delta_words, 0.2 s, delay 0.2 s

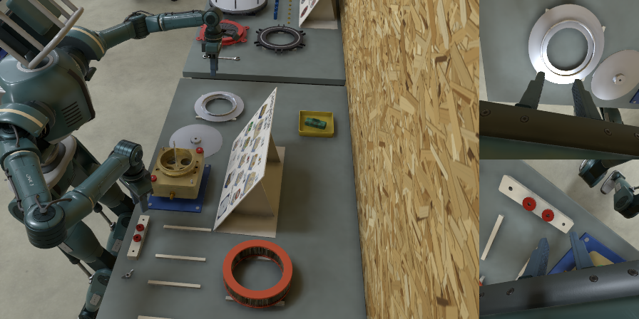R -311 1095 975, 0 100 0, -67 0 74, 33. L -111 1047 1624, -2 98 -17, -10 -18 -98, 43. Base. Camera 2019, -1 68 73, 100 1 0

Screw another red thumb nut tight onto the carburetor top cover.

R left 4 down 11 near 13 ccw 17 L right 0 B500500500
